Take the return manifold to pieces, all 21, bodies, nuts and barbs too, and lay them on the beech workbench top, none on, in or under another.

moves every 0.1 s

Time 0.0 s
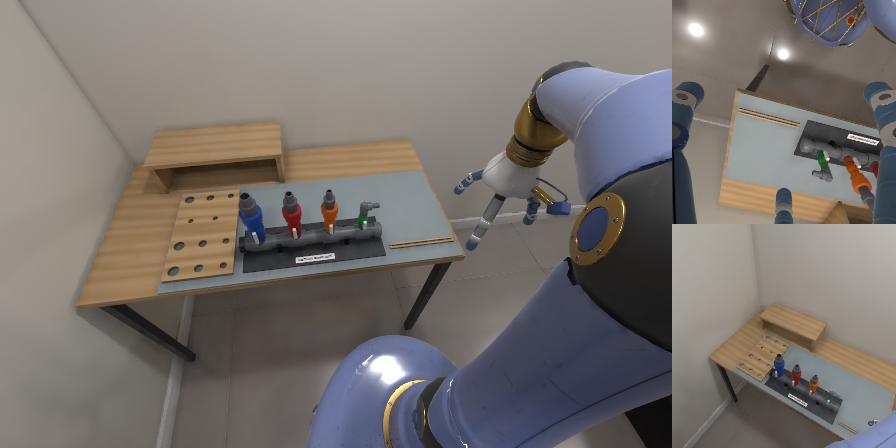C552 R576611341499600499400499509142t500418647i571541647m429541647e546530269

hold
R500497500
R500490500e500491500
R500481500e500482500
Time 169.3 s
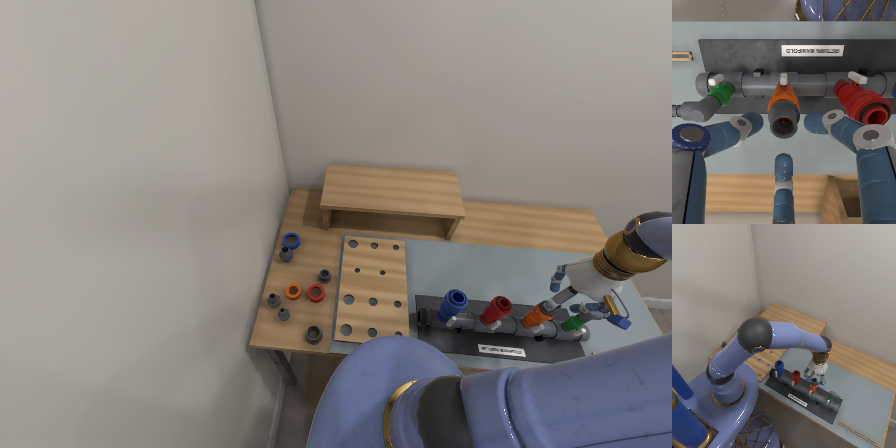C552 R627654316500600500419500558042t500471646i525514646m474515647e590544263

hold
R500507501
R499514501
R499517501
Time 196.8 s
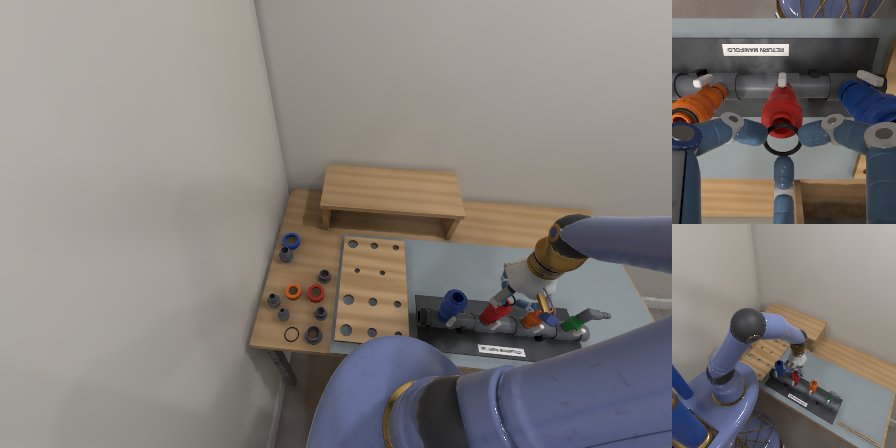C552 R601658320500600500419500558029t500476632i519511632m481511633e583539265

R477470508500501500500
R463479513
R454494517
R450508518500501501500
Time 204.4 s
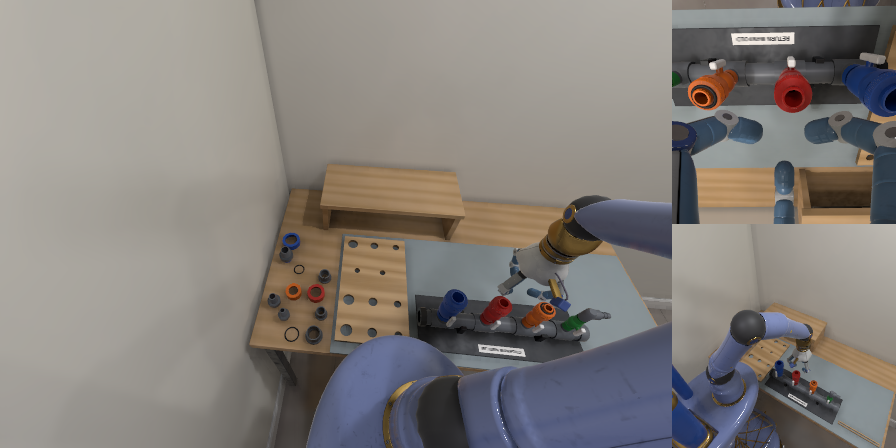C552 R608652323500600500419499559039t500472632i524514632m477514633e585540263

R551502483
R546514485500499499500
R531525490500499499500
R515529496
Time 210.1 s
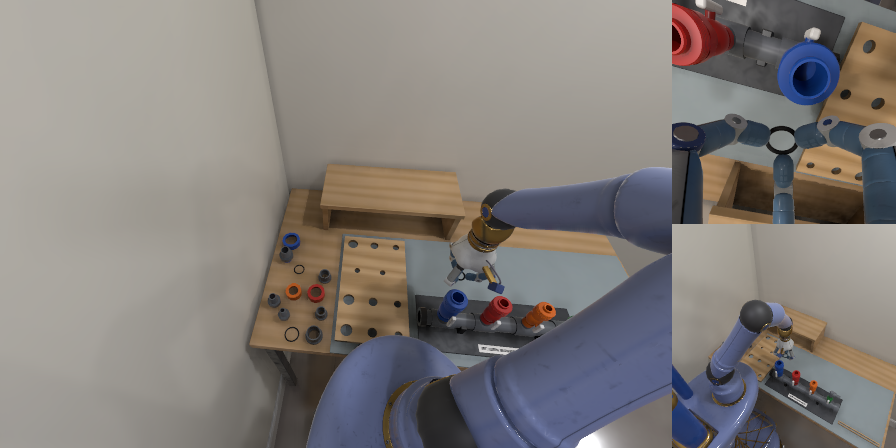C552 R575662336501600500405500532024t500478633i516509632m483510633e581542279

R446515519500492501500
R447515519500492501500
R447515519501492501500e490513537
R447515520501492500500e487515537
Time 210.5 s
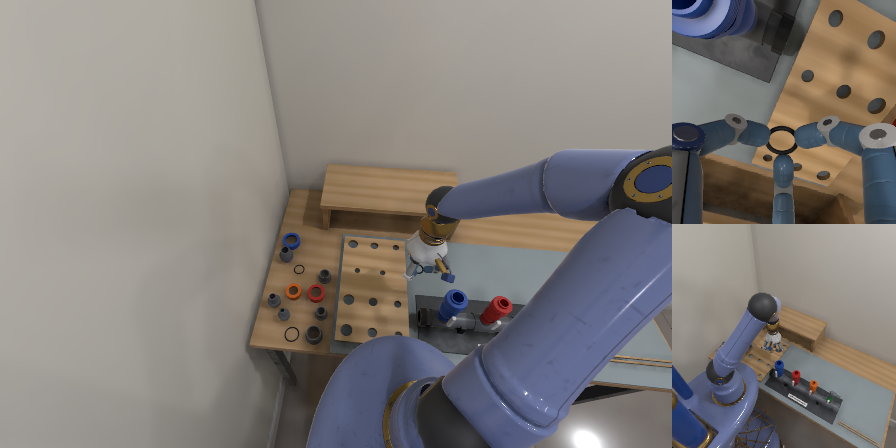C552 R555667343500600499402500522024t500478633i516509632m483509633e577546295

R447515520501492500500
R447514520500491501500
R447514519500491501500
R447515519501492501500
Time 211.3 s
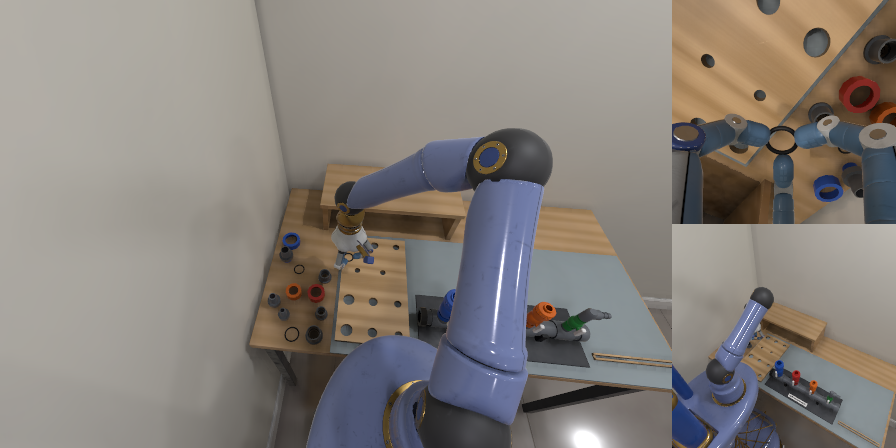C552 R508681361501600499400501497024t500478633i516509632m483509633e556564324

R450523518501492501500e468533526
R456530517501493500500
R463537514501494500500
R473542510501496501500
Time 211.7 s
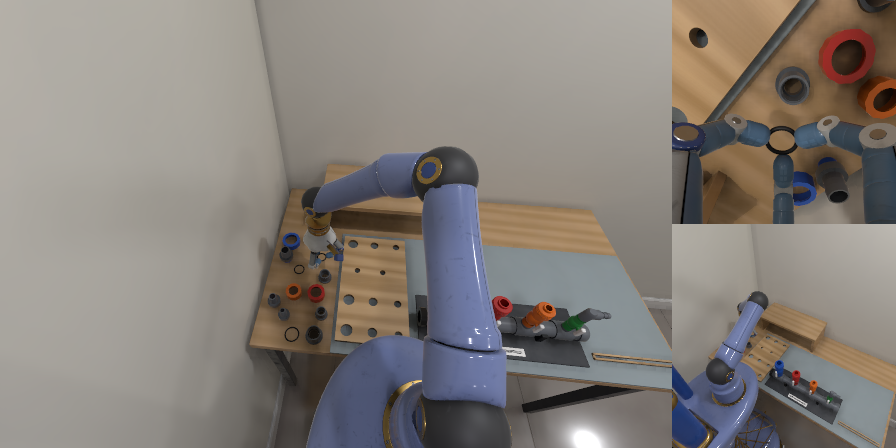C552 R491691367501600499401501487024t500478633i516509632m483509633e542579334

R484543506501497501500
R494535504
R499526502
R501513501
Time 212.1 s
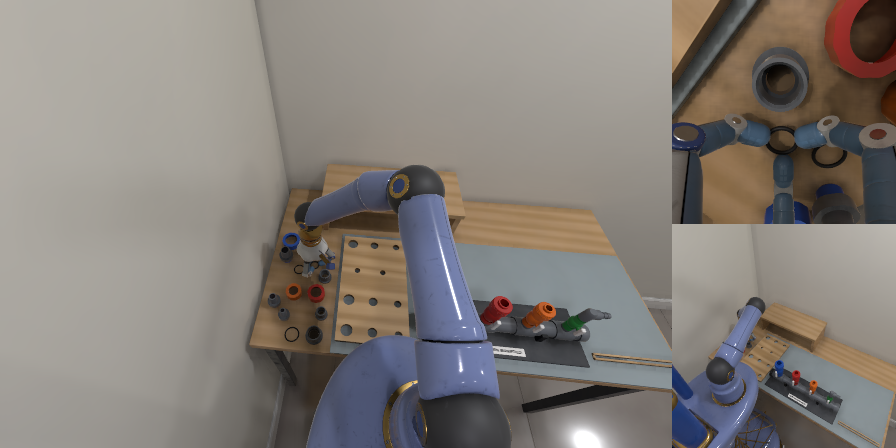C552 R485708369500600499401500484024t500478633i516509632m483509633e536591338

hold
hold
hold
Rt500504498i496498498m505496497
Rt500501499i499499499m502499499
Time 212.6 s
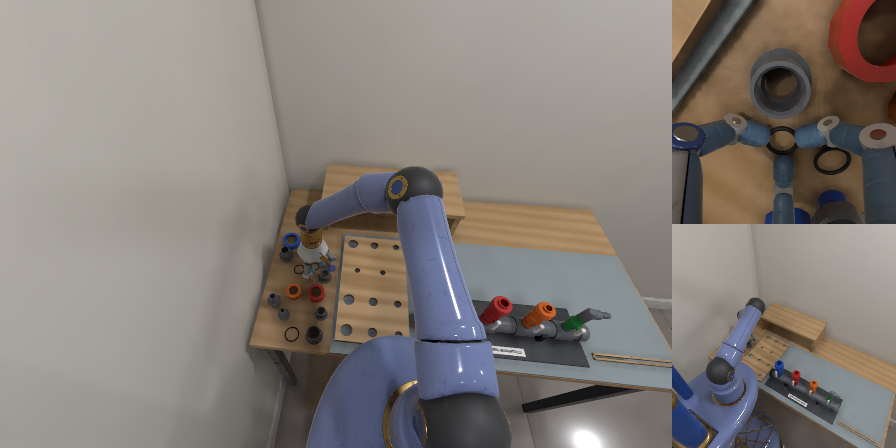C552 R485709369500600500401500484024t500479633i516510632m483510633e536591338

R500499500t500499500i501500500m499500500
Rt500498500i501501500m499501500
Rt500497500i502501500m498501500
R500500500t500496500i505503500m496503500
Rt500498500
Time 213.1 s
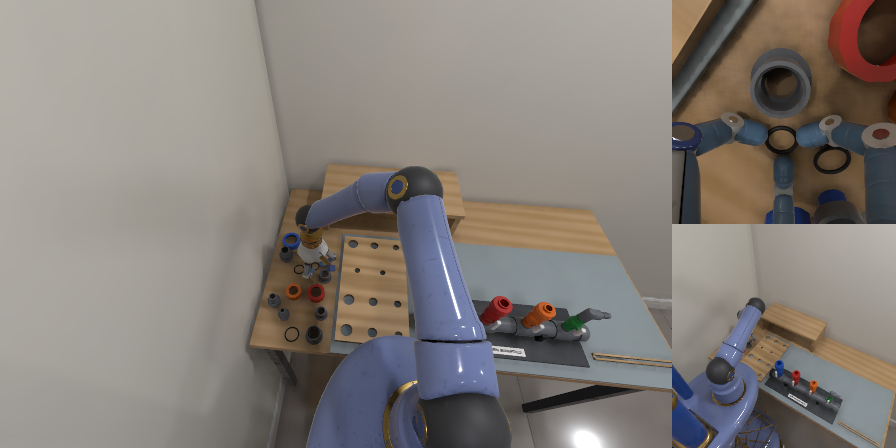C552 R485709369500600500401500484029t500476633i518511632m481511633e536591338

hold
hold
hold
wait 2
R502488499
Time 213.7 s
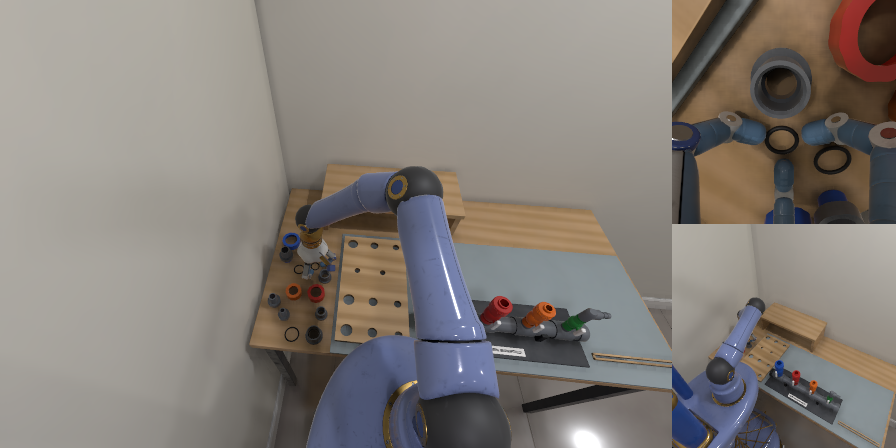C552 R485709369500600500401500484034t500475633i521512632m478513633e536591338

R505476497500501500500e510482495
R515466492500504500500e518471491
R525462487500506500500e524463486
R532460484500508500500e528459482
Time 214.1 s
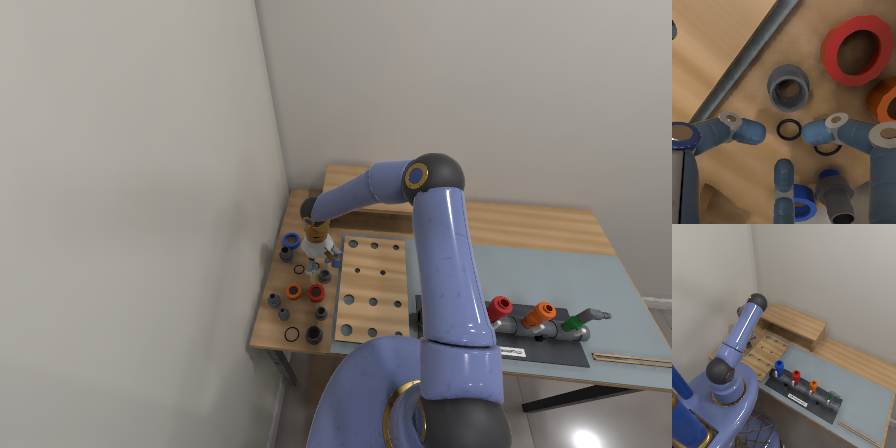C552 R491697366500600501401500489034t500475633i521513632m478513633e542579334

R533460482499509500500
R534460482499509500500
R534462482499508500500
R532465483499507499500
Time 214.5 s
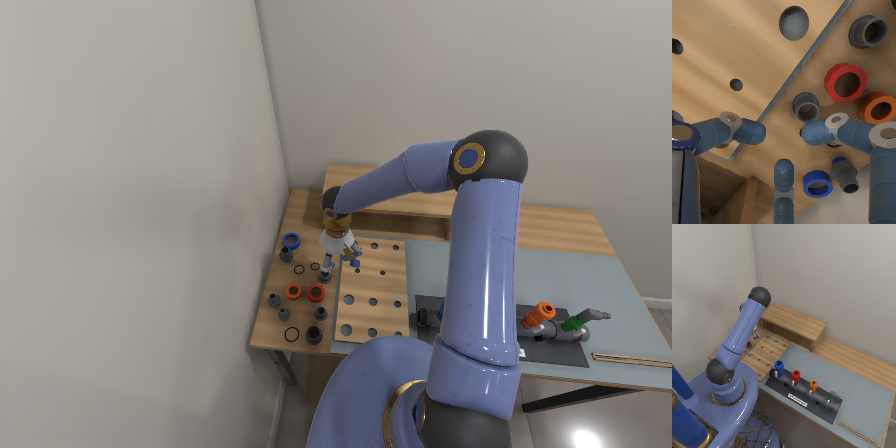C552 R503683360500600501400500500034t500475633i521513632m478513633e554563324

R527470486499506499500
R516482492499504500500
hold
hold
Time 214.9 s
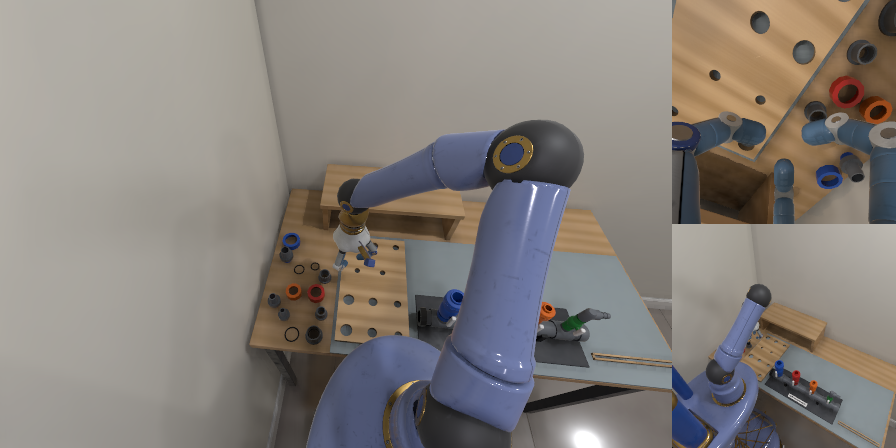C552 R512673355500600501400500507034t500475633i521513632m478513633e558555316

R499500500
hold
hold
Rt500498502i502501502m498501502
Rt500486510i513507510m488507510
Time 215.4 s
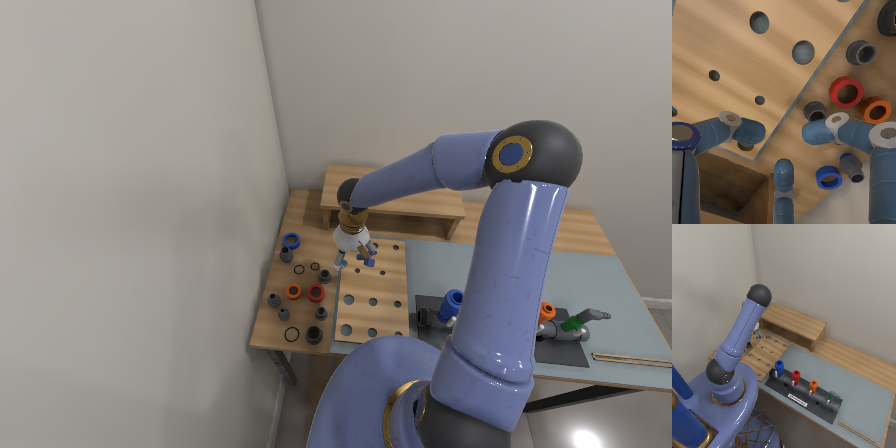C552 R512673355500600500400500507037t500473634i522513634m477513634e559555317

Rt500467516i530517516m470517516
Rt500454512i541523512m460523512
Rt500458503i536521504m464521503
Rt500474498i523513498m477513498
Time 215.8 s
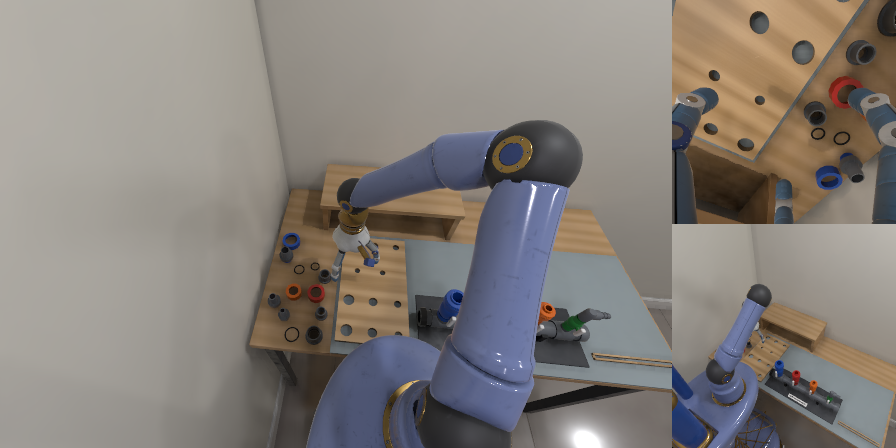C552 R512673355500600500400500507133t500424648i564537648m436537648e559555317

hold
hold
hold
R510495495500503500500t500509500i495497500m505497500
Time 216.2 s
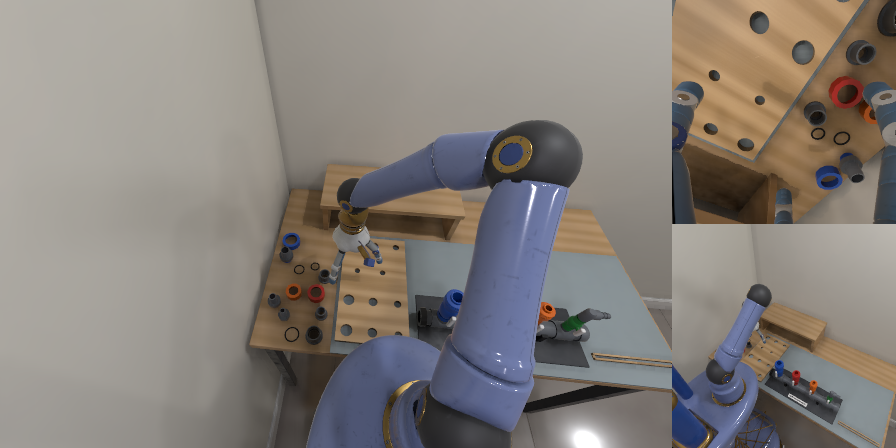C552 R512673355500600500400500507142t500418647i570540646m429541647e559555317

R522490489500506500500t500513500i490494500m510494500
R534485482500508500500t500512500i490494500m510495500
R541483479499510500500t500508500i490495500m509495500
R545482476499511500500t500506500i490495500m509495500e519478460
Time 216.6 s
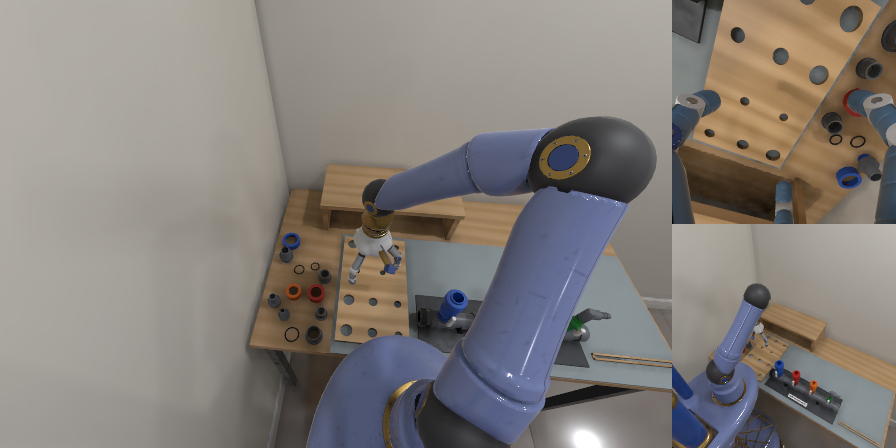C552 R526666347500600501402500520118t500433647i558533647m441534647e564548306

R546481476499511500500t500505500i490494500m509495500e517479457
R546481476499511499500t500505500i490494500m509495500e511480455
R547481476499511499500t500506500i490494500m509495500e505481454
R547481476499512500500t500507500i490494500m509494500e500482454
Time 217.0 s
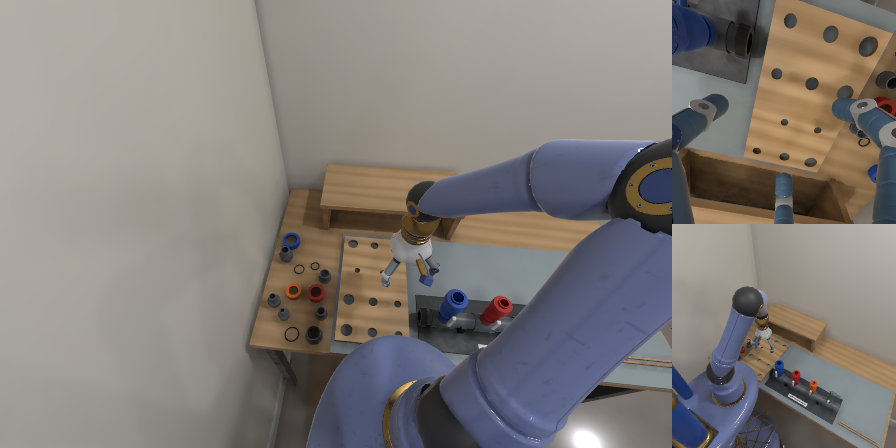C552 R545658337500600501407500536096t500440647i546526647m452528647e569538287

R546481476499511500500t500508500i490494500m509494500e495484456
R546481476499511499500t500508500i496498500m510494500e488486459
R546482475499511499500t500508500i496498500m504498500e483488464
R545490476499511500500t500508500i496498500m505498500e487492474
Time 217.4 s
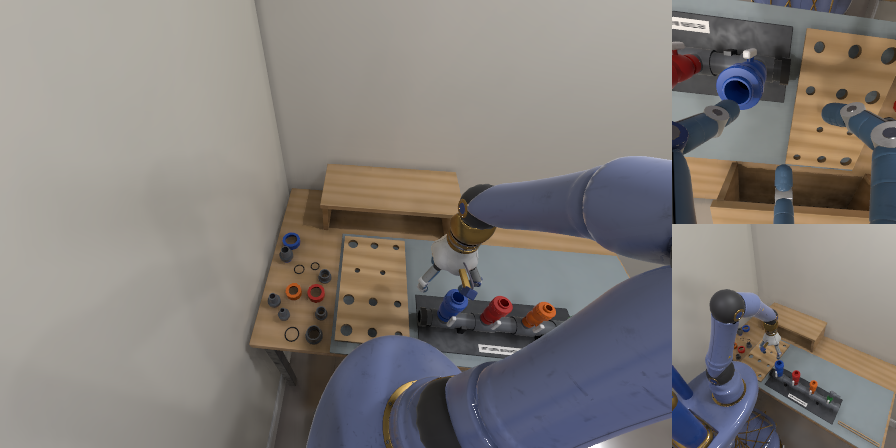C552 R562651328500600501413500549078t500448647i539523647m461522647e564532269

R542501478499511500500t500509500e498497486
R529515486499507500500t500503499i494497499m507496499e515504499
R513524493500503499500t500513497i482490495m519489495e524508509
R503519498500501499500t500501500i499499500m501499500e517507509
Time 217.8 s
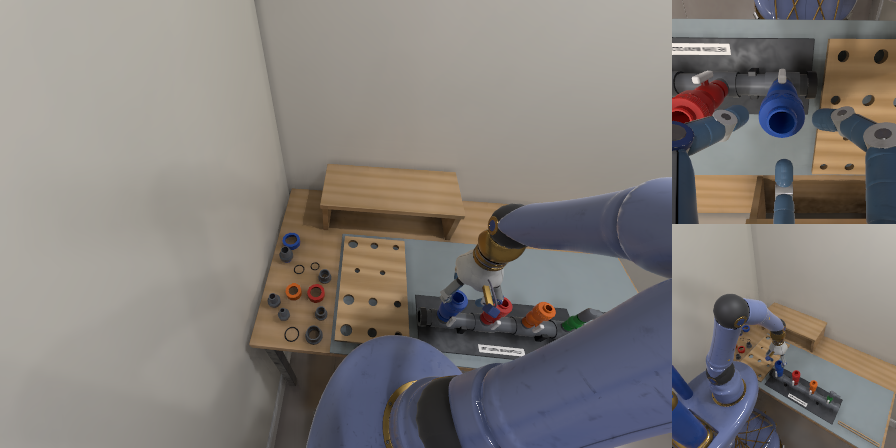C552 R574657322499600500418499558053t500460645i528516645m473516645e569534267

Rt500501501i505502501m495503501e505502505
Rt500497501
hold
R501502500
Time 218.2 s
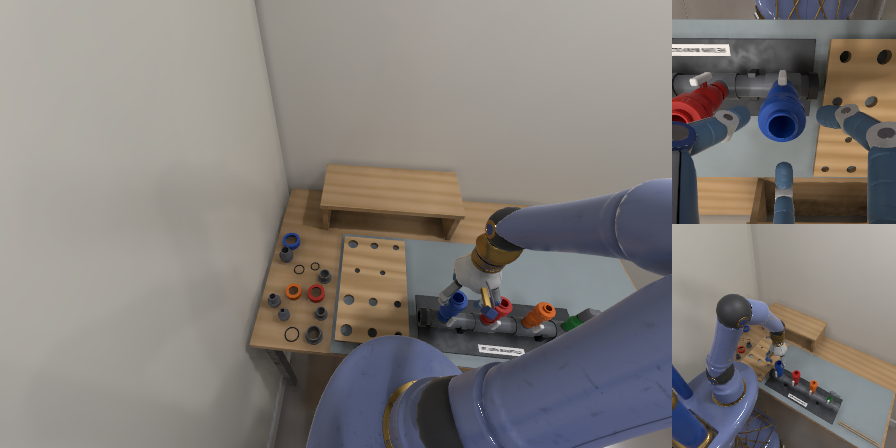C552 R574658322500600500418500558066t500458647i536520647m464521647e570534268

R501511501
R500521501
R500525501
R499523500
